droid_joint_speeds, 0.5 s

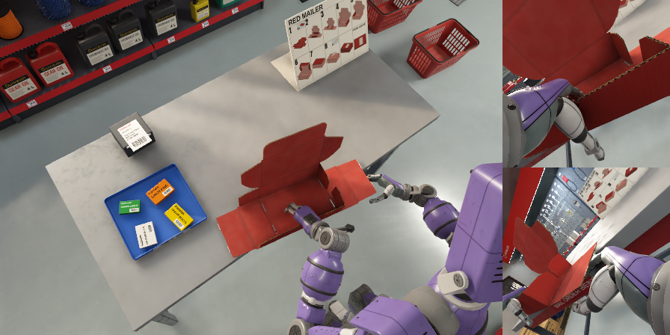R joints 3 20 16 86 118 -59 -17, 387 -228 -11, 18 98 -9, 98 -18 0, 63, tips 15 8 124, 21 86 125, 4 86 125, -12 87 122. L joints 34 22 -43 123 -3 -87 45, 433 58 10, 11 0 -99, -99 5 -11, 96, tips 15 12 123, 21 -106 124, 4 -107 125, -13 -107 122. Torso joints 480. Base. Camera 266 486 1235, 32 -29 -90, -58 -81 6

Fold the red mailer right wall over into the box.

[-0.02, -0.01, 0.03, 0.08, 0.00, -0.01, -0.03, 0.33, 0.000, 0.000, 0.000, 0.000, 0.002, 0.002, 0.000, 0.000, 0.000, 0.000, 0.000, 0.000, 0.00, 0.00, 0.00, 0.00, 0.00, 0.00, 0.00, 0.08, 0.000, 0.000, 0.000, 0.000, 0.000, 0.000, 0.000, 0.000, 0.000, 0.000, 0.000, 0.000, 0.000, 0.000, 0.000, 0.000]
